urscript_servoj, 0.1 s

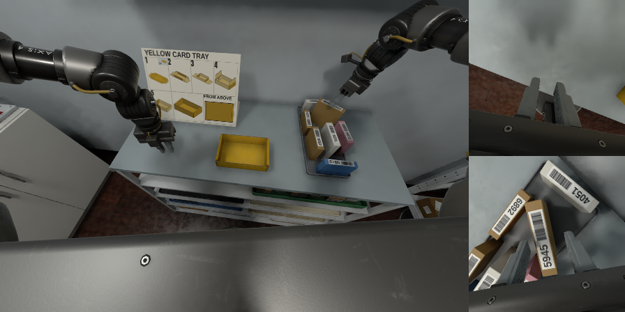R joints 108 42 -126 63 -63 27 -109, 643 -458 144, 15 14 -98, 69 -72 0, 50. L joints 109 32 -120 119 -65 5 -5, 462 231 97, 0 0 -100, 3 -100 0, 22. Torso joints 739. Base. Head -3 58. Camera 119 -4 580, 53 -3 -85, -5 -100 0
servoj([1.8915, 0.7332, -2.1939, 1.1037, -1.1010, 0.4683, -1.9000]) # right
rq_move(140) # right
servoj([1.8970, 0.5551, -2.0944, 2.0689, -1.1345, 0.0838, -0.0859]) # left
rq_move(205) # left
set_torso([0.739])
set_base([0.000, 0.000, 0.0000])
set_head([-0.0520, 1.0137])

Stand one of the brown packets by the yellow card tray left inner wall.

servoj([1.8883, 0.7382, -2.1899, 1.1159, -1.0977, 0.4595, -1.8932]) # right
set_base([0.000, 0.000, -0.0002])
